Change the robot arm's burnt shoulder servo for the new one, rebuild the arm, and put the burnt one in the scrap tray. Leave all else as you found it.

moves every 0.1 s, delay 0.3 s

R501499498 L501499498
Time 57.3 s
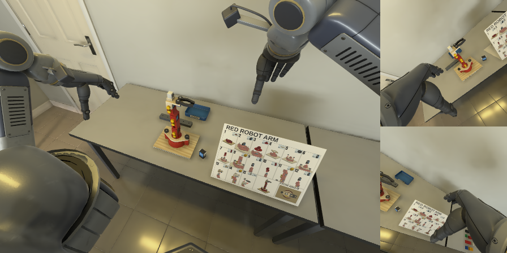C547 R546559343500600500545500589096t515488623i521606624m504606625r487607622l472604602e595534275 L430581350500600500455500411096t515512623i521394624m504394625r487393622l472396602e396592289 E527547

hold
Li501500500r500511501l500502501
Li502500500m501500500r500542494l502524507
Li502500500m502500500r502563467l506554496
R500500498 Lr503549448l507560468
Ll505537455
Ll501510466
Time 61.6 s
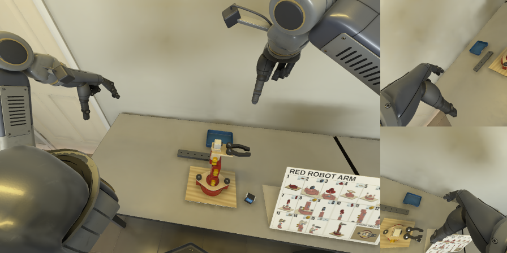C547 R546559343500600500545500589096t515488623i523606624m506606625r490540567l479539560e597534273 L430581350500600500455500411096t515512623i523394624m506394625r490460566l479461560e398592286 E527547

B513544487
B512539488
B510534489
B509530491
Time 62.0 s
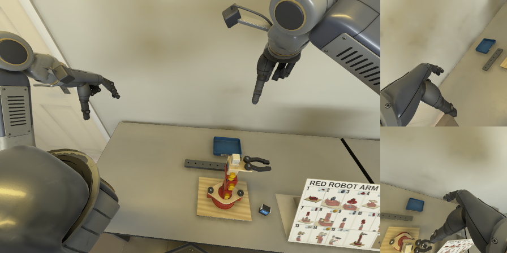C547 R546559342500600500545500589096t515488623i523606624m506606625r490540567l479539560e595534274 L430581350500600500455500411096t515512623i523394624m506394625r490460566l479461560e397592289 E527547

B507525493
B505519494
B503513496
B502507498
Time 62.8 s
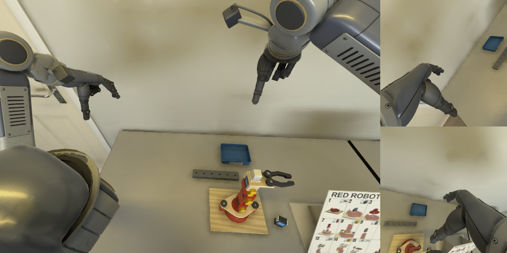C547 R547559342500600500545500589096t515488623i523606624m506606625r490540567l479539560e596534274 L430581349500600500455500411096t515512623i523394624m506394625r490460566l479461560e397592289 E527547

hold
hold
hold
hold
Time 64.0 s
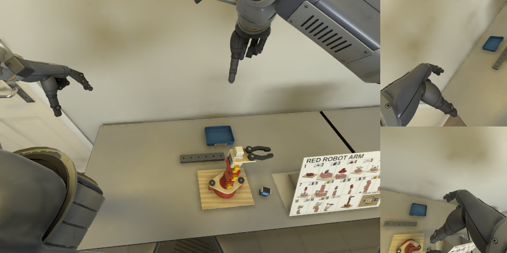C555 R518557352500600500522500597096t515488623i523606624m506606625r490540567l479539560e582532298 L404578332500600500478500403096t515512623i523394624m506394625r490460566l479461560e385590265 E513555

hold
hold
hold
hold
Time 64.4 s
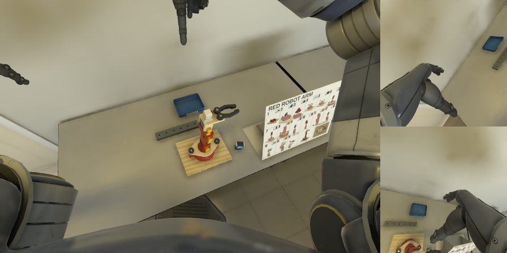C561 R495555356500600500503500600096t515488623i523606624m506606625r490540567l479539560e568530314 L387576314500600500496500400096t515512623i523394624m506394625r490460566l479461560e381588245 E502561

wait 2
R501504499e499504500 L501503499e500504501
R501511499e499512500 L501511499e500512501
R501519498e499520501 L501519499e500519500
R501524499e500524501 L501524499e501523499
R501525499e500524501 L501525499e502524499
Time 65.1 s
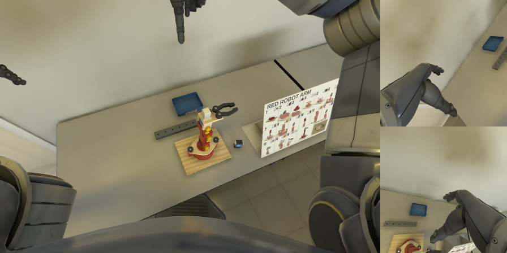C561 R495556356500600500503500600096t515488623i523606624m506606625r490540567l479539560e568531314 L386577314500600500497500400096t515512623i523394624m506394625r490460566l479461560e381589245 E502561

R502521498e500521500 L501521498e501522500
R502519498e500520500 L501519498e500520501
R501517499e499520500 L501517498e499519501
R501513499e498517499 L501512499e497514503
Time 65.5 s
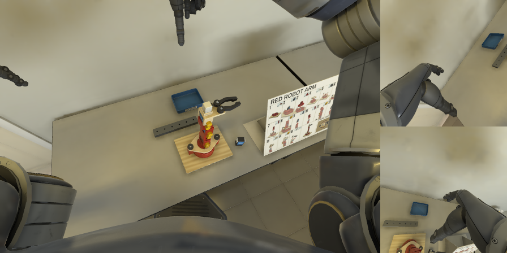C561 R495557356500600500503500600096t515488623i523606624m506606625r490540567l479539560e568532314 L386578314500600500497500400096t515512623i523394624m506394625r490460566l479461560e382590244 E502561

L501505499
hold
hold
hold
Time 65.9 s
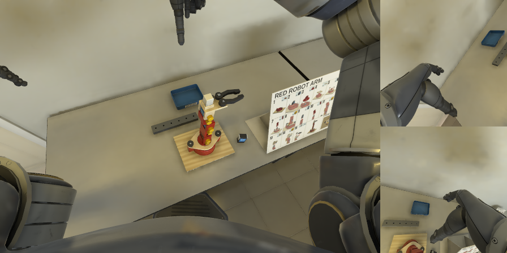C561 R495555356500600500503500600096t515488623i523606624m506606625r490540567l479539560e567530314 L386576313500600500497500400096t515512623i523394624m506394625r490460566l479461560e381588244 E502561

hold
R502503500500500502500t500505501i500492501m500495500 L504504503500500501500t500495501i500508501m500505500e500500497
R503506502500500505500t500512501i500486501m500488500 L507509508501501503500t500488501i500515501m500512500e500500493
R506512504499499509500t500512501m500488500 L512517513502502505500t500488501i501514500m500512500e502503490
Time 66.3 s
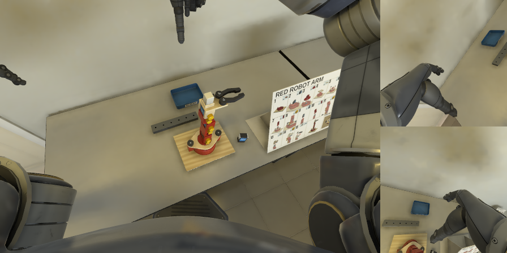C561 R495555356500600500503500600096t515488623i523606624m506606625r490540567l479539560e567530314 L386577313500600500497500400096t515512623i523394624m506394625r490460566l479461560e381588244 E502561

R508517506499499512500t500506500i501496500m500495500 L517525518502502506500t500487500i501511500m500512500e505508494
R510523508498499515500 L522532524503503508500t500488500i500512500m500512500
R512528509498499517500t500508501i500496500m500496500r500500499l500500499 L526536527504504510500t500487500i500513500m500512500
R513532509499499518500t500502500i500499500m500497500 L529539526504505511500t500488500i500512500m500512500
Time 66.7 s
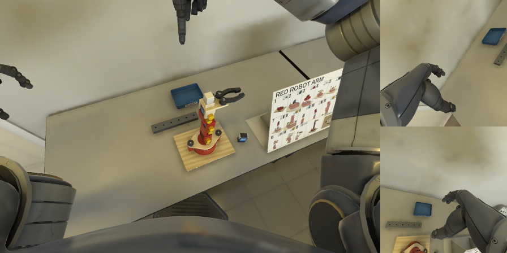C561 R496560358488599499502502600078t515500624i523592625m506594625r490540567l479539560e575537315 L391584320494600502494501400074t515498624i524411625m506408625r490460566l479461560e382589241 E502561

R515535509499498518500t500509500i500497500m500496500r500500499 L530539524504505512500t500489500i500512500m500512500
R517538507499498518500t500498500i500501500m500499500e532552481 L532538520505505513500t500490500i500505500m500512500e520527507
R519542506499499518500t500497500i500501500l500500501e530553474 L535538517505506513500t500491500i500505500m500505500e523528505
R522545503499499517500r500500501e526557468 L538538513505507513500t500497500m500505500e524526501
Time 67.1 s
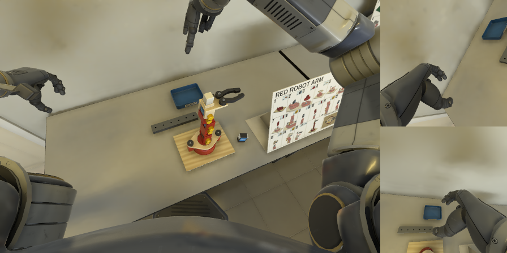C561 R500572361466594496500504600072t515504625i524590625m506592625r490540566l479539559e588557311 L400599330480598507488504401046t515485624i524426625m506421625r490460566l479461560e388599244 E502561

R524547499499498516500e521558462 L540537509505508514500t500497500
R525546493499497516500e516556456 L542534503506509515500t500494499i499504499m500505499r500500499l500500499e529525493
R524543488499496516500e511552452 L543531498506509515500t500498500i499500500m500501500r499500500l501500500e529522489
R523537482498496516500e505546451 L545529492505510515500i500499500r499500500e519512489
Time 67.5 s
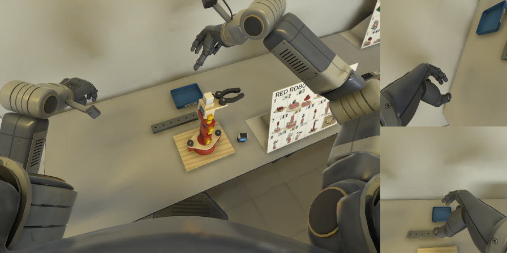C561 R507591364443582493496506600073t515503625i524591626m506591625r490540566l479539560e600581297 L415616338462591516477508403029t515476624i524432625m506431625r490460566l479461560e398610245 E502561

R521532478498495516500e498541452 L546526487505510515500r500500501e506503493
R518526476498494517500e492536455 L546522482505511514500t500501500e498498499
R515520476498494517500 L546520478505512514500e496498507
R512515476498494516500 L546517475505512514500e498500513
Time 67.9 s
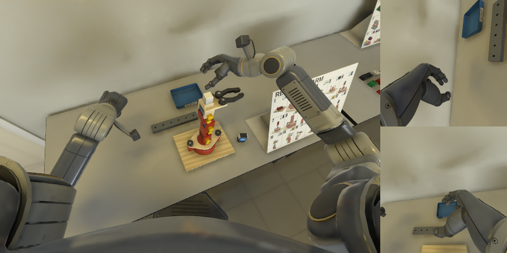C561 R518610357423562486487506599074t515502625i524591626m506591625r490540566l479539560e602602275 L436630337444577531460508409026t515473624i523432625m506433625r490460566l479461560e406616241 E502561

R510512476497494516500 L546514472505511513500r500500499
R508509476497493516500 L546511470505511512500e513508509
R507507476497493517500 L546509469505512512500e517511507
R506506477497494517500 L545507469505512511500e521513502
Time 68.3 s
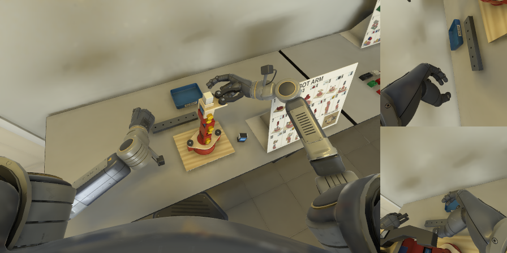C561 R523616348412543479479505598074t515502625i524591626m506591625r490540567l479539560e595615259 L454637329437563545445505417026t515474624i524432625m506433625r490460567l479461560e405616245 E502561

R504505478497494516500 L545506469505513510500e523513501
R503503480497494514500 L546504471505513510500e524512505
R502502483497495512500 L547504473505513510500e527512503
R501502488498497509500 L547505478506514509500
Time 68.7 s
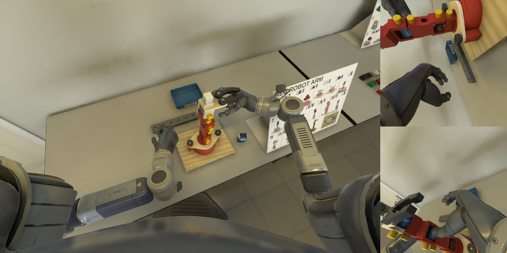C561 R525618336406515468468502595074t515502625i524591626m506591625r490540567l479539560e587621251 L477640314438546564428500430026t515474624i524432625m506433625r490460566l479461560e414622247 E502561

R501501492499498506500 L548506483507514508500
L548508489508515507500
L547509497508515506500
L541510503507513505500
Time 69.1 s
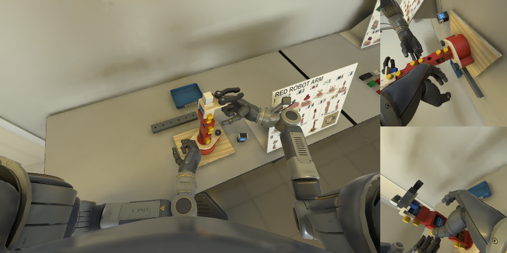C561 R526618331407501463463500593074t515502625i524591626m506591625r490540567l479539560e582623248 L495641306446533578417496444026t515474624i524432625m506433625r490460566l479461560e426626249 E502561

L534510507506511504500
L523508508505508503500
L513505507503505501500
L506502504501503500500
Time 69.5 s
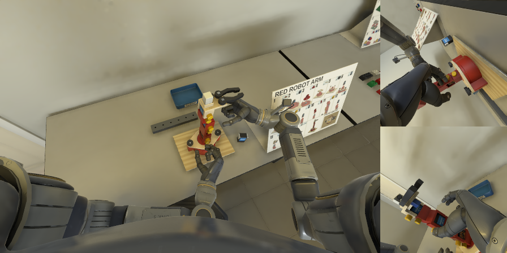C561 R526618331407500463463500593074t515502625i524591626m506591625r490540567l479539560e582623248 L518645306462517591407492463026t515474624i524432625m506433625r490460566l479461560e436629249 E502561

hold
hold
hold
hold
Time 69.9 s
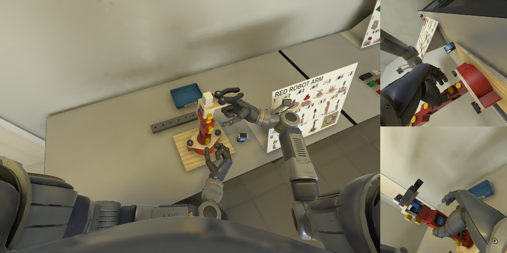C561 R526618331407500463463500593074t515502625i524591626m506591625r490540567l479539560e582623248 L522647308466514593406492467026t515474624i524432625m506433625r490460566l479461560e438629248 E502561

hold
R499499498 L498499498
hold
hold
hold
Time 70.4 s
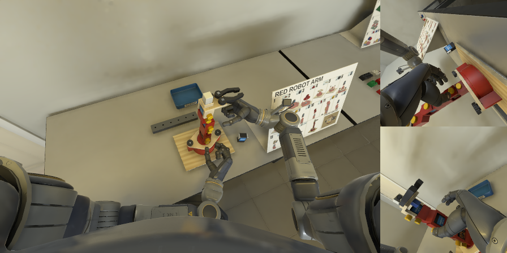C561 R526618330407500463463500593074t515502625i524591626m506591625r490540567l479539560e582623248 L521647308466514593406492467026t515474624i524432625m506433625r490460566l479461560e437629248 E502561

R496500498t500504500i500495500m500495500 L499500501
R493500496 L498500503
R488499494i500496500m500495500 L497501505
R484499493t500503500i500495500m500495500 L496501507
R483499492500499500500t500503500m500495500 L496501508500501499500
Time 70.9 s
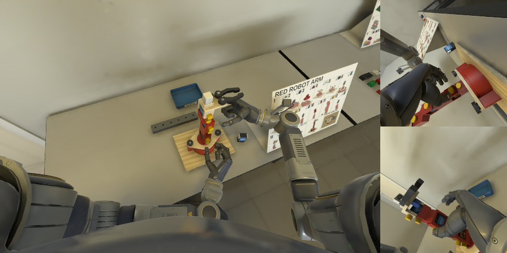C561 R525618330407500463463500593069t515504625i524588626m506588625r490540567l479539560e581624247 L521647309466514593406492467026t515474624i524432625m506433625r490460566l479461560e437629248 E502561

R483499492t500503500i500495500m500495500 L496500507
R487499494t500504500i500495500m500495500 L497500505
R492499496i500495500m500495500e498501497 L498500503
R496500498499500500500t500504500i500495500m500495500
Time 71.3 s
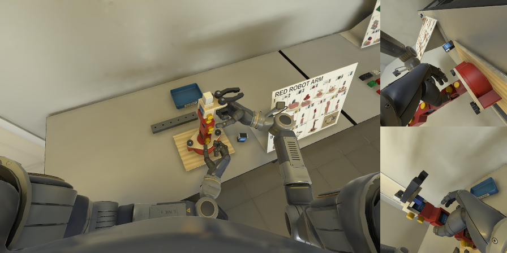C561 R518618327408500462462500592058t515508625i524582626m506581625r490540567l479539560e576626245 L520647312467514593406493468026t515474624i524432625m506433625r490460566l479461560e435629248 E502561

R499500499t500504500i500495500m500495500
Rt500504500i500495500m500495500
Rt500500499i500495500m500498500
Rt500501500i500499500 L499500500
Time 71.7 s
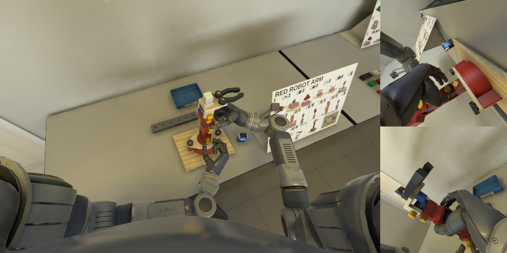C561 R516618326408499462462501592049t515512625i524576626m506576625r490540567l479539560e575626244 L520647313467514593406493468026t515474624i524432625m506433625r490460566l479461560e435628248 E502561

Rt501516498i499494499m500493498r500500498l500500498 L499500501
Rt502531494i498488497m500487496r500500497l501500497 L498500502
Rt503538489i498482495m500482493r500500497 L498499502
Rt503536490r500500497l501501497 L498499503
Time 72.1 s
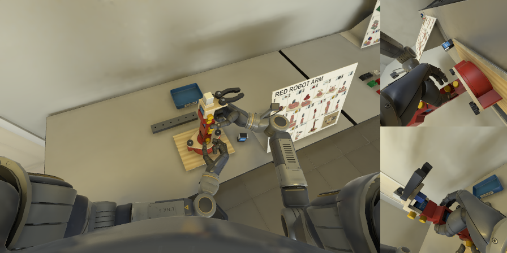C561 R516618326408499462462501592046t515512624i524573626m506574626r490540566l479539560e575626244 L520647314467514593406493468026t515474624i524432625m506433625r490460566l479461560e435628248 E502561

R499500499t503538489i498479495m499480493r500500497 L498500503
R499501499r500500497l501500498 L498500503
Rr500500497l500500498
R500502499
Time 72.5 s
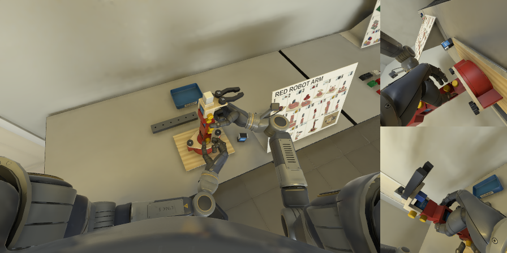C561 R516618326408499462462501592042t515515624i524573625m507573625r490540562l479539556e575626244 L519647315467514593406493468026t515474624i524432625m506433625r490460566l479461560e435628247 E502561

Ri498480494r500501497l500500498
hold
R499502499l500501498
hold
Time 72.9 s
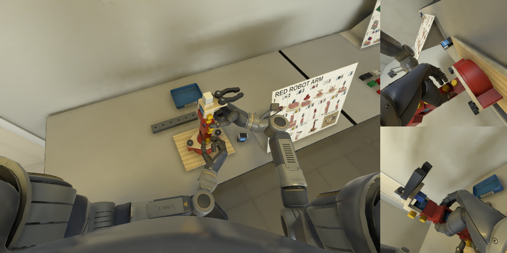C561 R516618326408499462462500592042t515515624i524572626m506572625r490540559l479540554e575626244 L519647316467514593406493468026t515474624i524432625m506433625r490460566l479461560e435628247 E502561

Rr499501499
Lt500496500i500504500m500504500
Rr500501499l500501499 L499499500t500495500m500505500
Li500505500m500505500
L499499500t500496500i500505500m500501500
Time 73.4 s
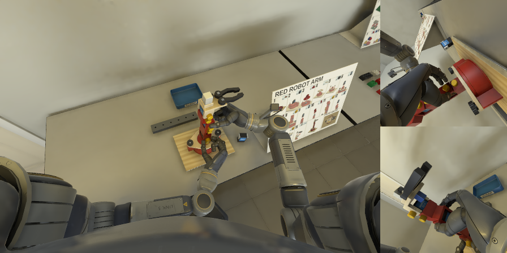C561 R516618326408499462462500592042t516515625i524572626m506572625r490541557l478541552e575626244 L519647316467514593406493468025t515473624i524433625m506433625r490460566l479461560e435628247 E502561

R500502499500500499500r500501499 L499499501t500496500i500505500
Lt500498500i500505500
L499499501501500501500t500501500i500505500
Lt500495498i500502499m500503498
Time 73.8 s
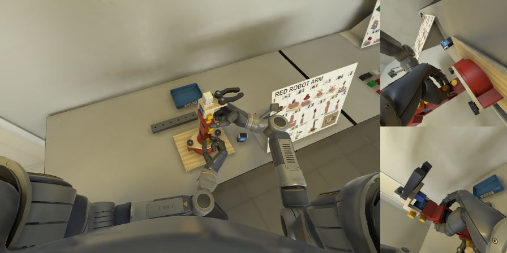C561 R516618326407499462462500593042t516515625i524572626m506572625r490542556l478542551e575626244 L519647316467514593405493468016t515469625i524440625m506436626r490460566l479461560e434628248 E502561

L499500501500500500500t500486495i499505497m500507497r500500498l500500498
Lt501478492i498509496m500510496r500500497
Lt502476492i498510497m500511496r500500497l500500497
Li498510497r500500497
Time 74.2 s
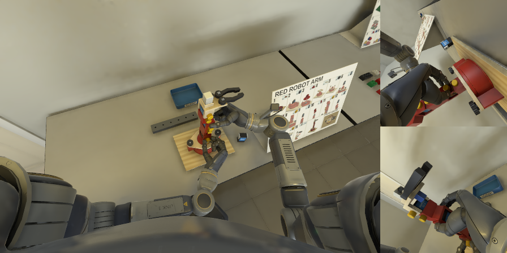C561 R516618326407499462462500593042t516515625i524572626m506572625r490543556l478542551e575626244 L519647316467514594405492468015t516469624i524441625m506436625r490460565l479461559e435628248 E502561

Lr500500497l501499497
L499500500m499511496r500500497
L499500499
Lr500499497l500500498
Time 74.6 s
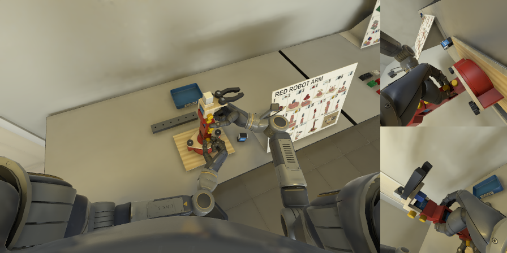C560 R516618326407499462462500593042t516515625i524572626m506572625r490543556l478542551e575626244 L519647316468514594405493468014t516468625i524442625m507437625r490460562l479460556e435628248 E502561

L500499498
hold
L500499497t502477491r500499498l500499498
hold
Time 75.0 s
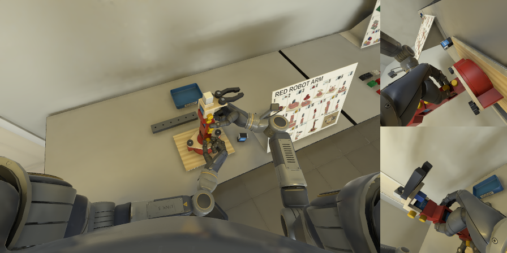C561 R516618326408499462462500592042t516515625i524572626m506572625r490543556l478542551e575626244 L519647316467514594405492468014t515468624i524442625m506436625r490459558l479460553e435628247 E502561

L501499497t502476491i498511496m500512495
L502500497i497513495m500507498r499499499l500499499
L502500496
L502500495
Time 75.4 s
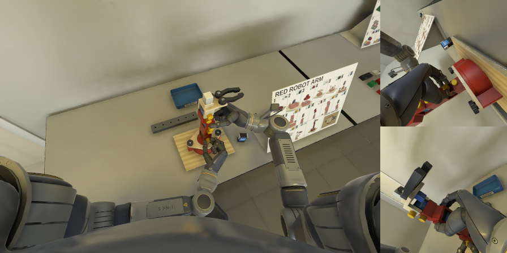C561 R516618326408499462462500592042t516515625i524572626m506572625r490543556l478542551e575626244 L519647315467514593406493468009t515465624i524441626m506441624r490458556l478459551e435628247 E502561

L503500493
L504500490
L503499489t503482494i498512496m500505498r500499500
L501499489499499500500t503485495i498510496m500504498
L498498487497498500500
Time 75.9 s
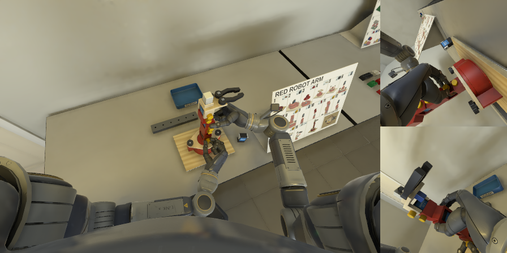C561 R516618326408499462462500592042t516515625i524572626m506572625r490543556l478542551e575626244 L520647313467514594405493468009t514465624i524441626m506441624r490458556l478458551e435628248 E502561

L491495485494497499500t502485495
L484493484491495499500
L477491486487493498500
L473490489485492498500t502483494i498512496m500505498
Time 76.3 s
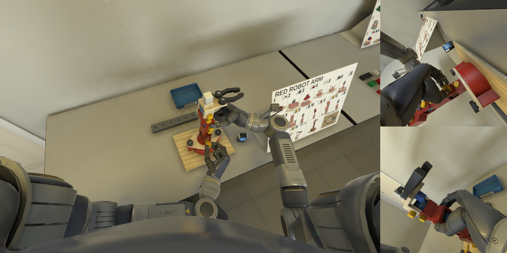C561 R516618326408499462462500592042t516515625i524572626m506572625r490543556l478542551e575626244 L519647309466517592406492467010t515466624i523441626m506441624r490457556l478458551e434628248 E502561

L473490493484492497500t503480493m500506498
L474491497484492496500t503478492i498514495m500507497
L476492502484492495500
L478493506484492495500t503479492
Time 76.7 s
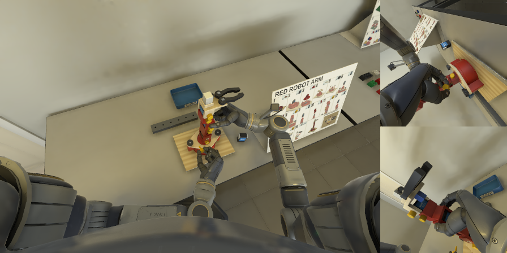C561 R516618326407499462462500593042t516515625i524572626m506572625r490543556l478542551e575626244 L507643303457539581410486459009t515465624i523441626m506441624r490457556l478458551e429627248 E502561

L481494509484493494500
L482496513484494493500
L484498518484494492500
L486499521484494492500
